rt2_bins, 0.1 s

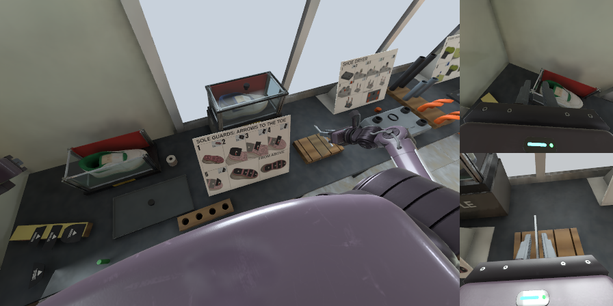R 421 -631 1007, 71 0 -70, 0 -100 0, 21. L 525 472 1225, 77 28 -58, 34 -94 0, 24. Base. Camera 118 -26 1627, 49 -19 -85, -35 -94 0

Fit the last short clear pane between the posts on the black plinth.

0 128 128 122 127 128 128 215 128 128 128 128 128 128 199 128 128 128
